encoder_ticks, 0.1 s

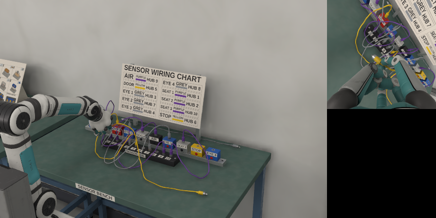R joints -5 -12 124 17 27 81, 581 75 187, 66 18 -73, 8 -98 -17, 23, tips 0 23 110, 9 -1 144, -16 -18 81, -5 9 144, -24 -8 147. Torso joints 514. Base. Camera -739 -1058 1034, 78 48 -40, 52 -85 -3
1996,1914,3454,2237,2350,2973,23,0,23,110,9,-1,144,-16,-18,81,-5,9,144,-24,-8,147,514,0,0,2048

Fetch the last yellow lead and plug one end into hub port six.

2006,1952,3412,2086,2321,2956,21,0,28,100,0,4,137,-13,-17,93,-1,6,141,-24,-8,147,514,0,0,2048
